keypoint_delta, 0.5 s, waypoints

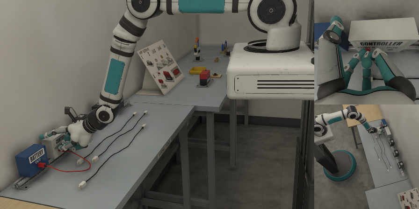R -400 550 1153, -78 60 19, 62 71 34, 70, tips 0 -91 147, -9 1 130, 6 15 149, 13 -17 93, -2 -9 144. Base. Camera 610, -2 33 94, 100 7 0

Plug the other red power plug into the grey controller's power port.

R504500500509509506491489496i506501507m494490494r500500500l506512495 B500500500
